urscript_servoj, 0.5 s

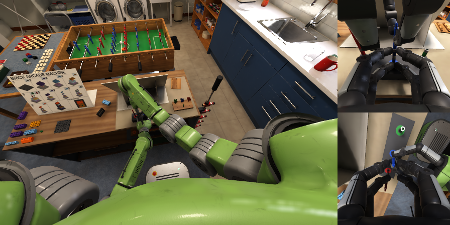R joints -36 26 32 47 131 133 -33, 516 120 887, 0 0 -100, -94 -34 0, 14, tips 19 -15 147, 18 15 147, -18 15 147, -18 -15 146. L joints -28 -30 20 94 108 36 -30, 511 103 830, 94 2 -33, 2 -100 0, 4, tips 19 11 146, 18 -9 146, -18 -5 146, -18 8 146. Torso joints 718. Base. Camera 98 -9 1548, 49 -8 -87, -16 -99 0
servoj([-0.6288, 0.4468, 0.5625, 0.8290, 2.2830, 2.3270, -0.5722]) # right
rq_move(227) # right
set_thumb([0.019, -0.015, 0.147]) # right
set_index([0.018, 0.015, 0.147]) # right
set_middle([-0.018, 0.015, 0.147]) # right
set_ring([-0.018, -0.015, 0.146]) # right
servoj([-0.4808, -0.5302, 0.3446, 1.6378, 1.8823, 0.6254, -0.5187]) # left
rq_move(247) # left
set_thumb([0.019, 0.011, 0.146]) # left
set_index([0.018, -0.009, 0.146]) # left
set_middle([-0.018, -0.005, 0.146]) # left
set_ring([-0.018, 0.008, 0.146]) # left
set_torso([0.718])
set_base([0.000, 0.000, 0.0000])

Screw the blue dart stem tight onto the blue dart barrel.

servoj([-0.6170, 0.2931, 0.8045, 0.7220, 2.3014, 2.2945, -1.7545]) # right
rq_move(226) # right
set_middle([-0.018, 0.014, 0.147]) # right
set_ring([-0.018, -0.015, 0.147]) # right
rq_move(255) # left
set_thumb([0.019, 0.007, 0.144]) # left
set_index([0.018, -0.002, 0.143]) # left
set_middle([-0.018, 0.001, 0.144]) # left
set_ring([-0.018, 0.002, 0.144]) # left
set_base([0.000, 0.000, -0.0004])
